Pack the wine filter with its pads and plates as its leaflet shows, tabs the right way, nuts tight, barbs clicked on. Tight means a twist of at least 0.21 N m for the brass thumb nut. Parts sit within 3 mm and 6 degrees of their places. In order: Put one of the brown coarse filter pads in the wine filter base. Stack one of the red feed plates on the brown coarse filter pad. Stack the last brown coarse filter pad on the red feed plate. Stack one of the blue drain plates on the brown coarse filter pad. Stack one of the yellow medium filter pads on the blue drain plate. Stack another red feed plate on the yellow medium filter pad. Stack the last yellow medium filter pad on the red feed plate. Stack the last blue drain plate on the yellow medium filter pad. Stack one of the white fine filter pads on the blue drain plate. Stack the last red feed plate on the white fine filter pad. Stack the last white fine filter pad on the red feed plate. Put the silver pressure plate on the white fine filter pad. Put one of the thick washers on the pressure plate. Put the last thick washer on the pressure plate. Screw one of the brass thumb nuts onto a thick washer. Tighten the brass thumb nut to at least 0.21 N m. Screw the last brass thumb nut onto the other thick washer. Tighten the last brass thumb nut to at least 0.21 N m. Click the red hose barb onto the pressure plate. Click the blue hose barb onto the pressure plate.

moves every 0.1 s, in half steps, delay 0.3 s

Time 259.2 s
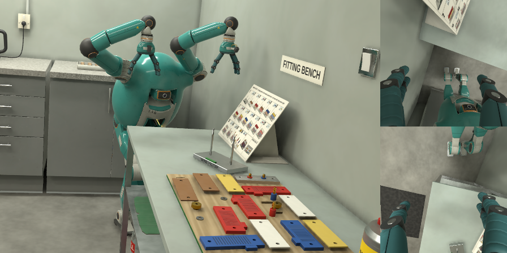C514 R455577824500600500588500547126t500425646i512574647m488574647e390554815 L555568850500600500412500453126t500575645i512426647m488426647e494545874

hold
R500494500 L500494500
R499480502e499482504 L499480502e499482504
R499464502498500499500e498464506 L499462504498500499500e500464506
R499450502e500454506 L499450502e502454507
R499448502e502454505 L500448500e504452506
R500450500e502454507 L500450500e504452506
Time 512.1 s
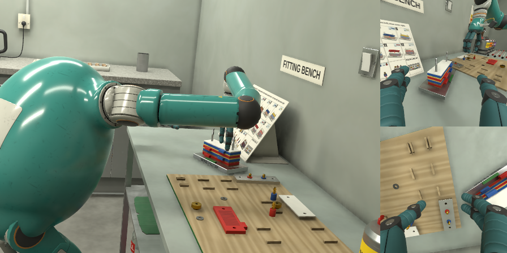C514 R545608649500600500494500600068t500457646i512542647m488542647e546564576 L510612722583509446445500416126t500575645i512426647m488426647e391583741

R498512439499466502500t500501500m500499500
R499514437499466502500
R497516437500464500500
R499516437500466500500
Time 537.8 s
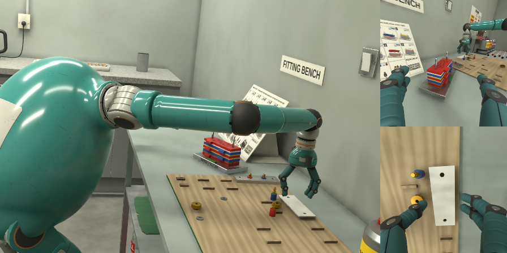C514 R600629602500600500598500520063t500459646i512540647m488540647e542564556 L510612722583509446445500416126t500575645i512426647m488426647e391583741

hold
R499502502t500502500i500498500m500498500
R500504504t500506500i500496500m500496500
R500508504t500502500i500499500m500499500
R500508504i500499500m500499500
R500510504t500498500
R500508506503498499500
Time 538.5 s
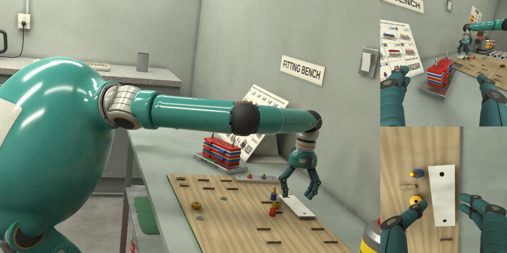C514 R600630602500600500598500520060t500461646i512539647m488538647e542564556 L510612722583509446445500416126t500575645i512426647m488426647e391583741

R500508504
R501508503
R501510503
R499510502
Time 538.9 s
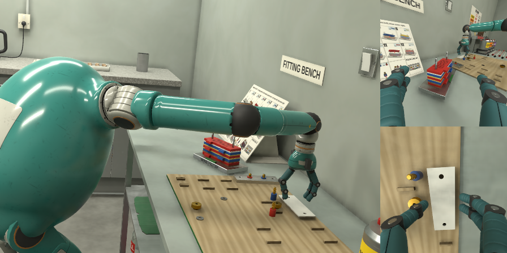C514 R600632603500600500598500520059t500461646i512538647m488538647e542565556 L510612722583509446445500416126t500575645i512426647m488426647e391583741

R499510502
R500510500
R500512500
R500512500
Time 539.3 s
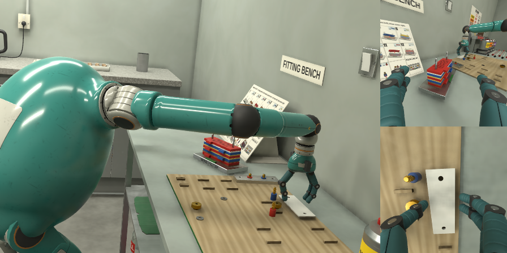C514 R600634604500600501598500521059t500461646i512538647m488538647e542566557 L510612722583509446445500416126t500575645i512426647m488426647e391583741

R500510500
R500506500
R500504500
R500504500
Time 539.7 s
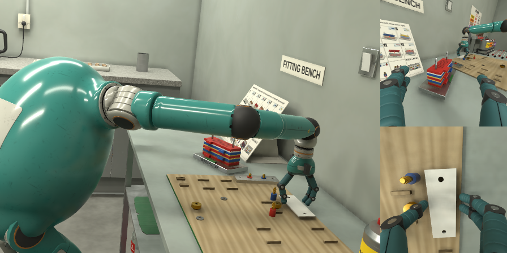C514 R600636604500600501598500521059t500461646i512538647m488538647e542567557 L510612722583509446445500416126t500575645i512426647m488426647e391583741

hold
R500502500
R500502500
hold
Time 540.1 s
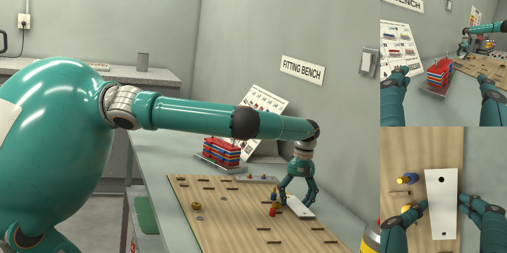C514 R600637604500600501598500521059t500461646i512538647m488538647e542567557 L510612722583509446445500416126t500575645i512426647m488426647e391583741

R500502500
hold
R500504500
hold
R500500500
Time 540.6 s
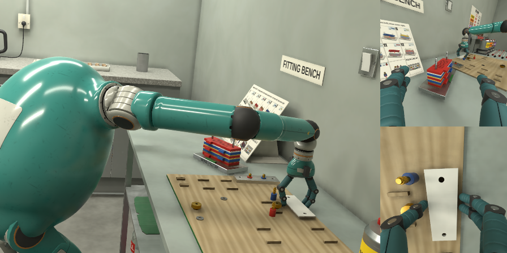C514 R600638604500600501598500520059t500461646i512538647m488538647e542568557 L510612722583509446445500416126t500575645i512426647m488426647e391583741

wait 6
R500498500t500504500i500496500m500496500
Rt500505500i500495500m500495500
Rt500505500i500495500m500500499
Rt500501500i500499500m500502500
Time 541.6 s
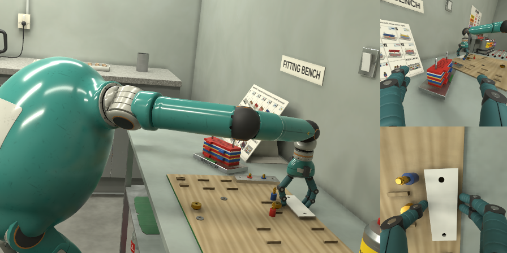C514 R600638604500600501598500521059t500461646i512538647m488538647e542568557 L510612722583509446445500416126t500575645i512426647m488426647e391583741

Rt500504499i500497499m500497499
Rt500508499i500494499m500492500
Rt500511498i500491499m500490499
Ri500491499m500492499
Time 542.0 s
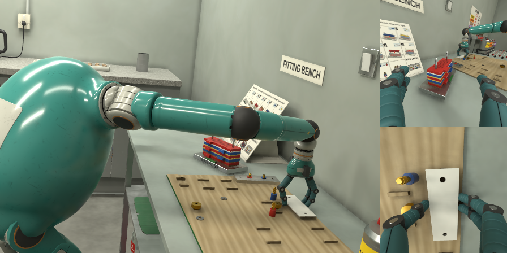C514 R600638604500600501598500521054t500464646i512535647m488537646e542568557 L510612722583509446445500416126t500575645i512426647m488426647e391583741

R500496500t500511498i500490499m500491499
R500490500
R500482500m500492499
R500476500
R499472502
